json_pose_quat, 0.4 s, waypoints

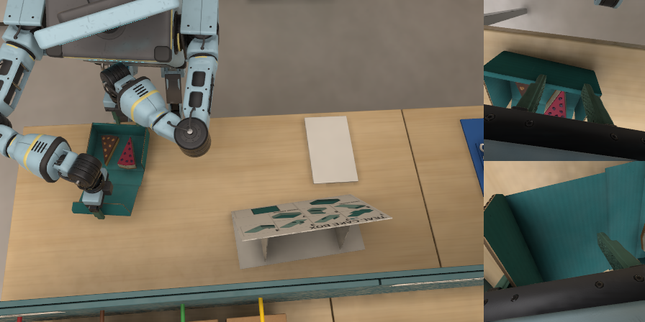R 544 -43 822, 12 0 -99, -99 2 -12, 98. L 262 -2 821, 21 0 -98, 2 100 0, 56. Base. Camera 904 338 2090, -37 4 -93, -2 100 5
{"right": {"position": [0.544, -0.043, 0.822], "rotation": [0.045, -0.700, 0.711, -0.041], "gripper": 0.098}, "left": {"position": [0.262, -0.002, 0.821], "rotation": [0.108, 0.010, 0.994, -0.001], "gripper": 0.056}, "base": [0.000, 0.000, 0.000]}

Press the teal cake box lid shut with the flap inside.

{"right": {"position": [0.521, -0.043, 0.846], "rotation": [0.082, -0.699, 0.706, -0.079], "gripper": 0.096}, "left": {"position": [0.262, -0.002, 0.815], "rotation": [0.103, 0.007, 0.995, -0.001]}}
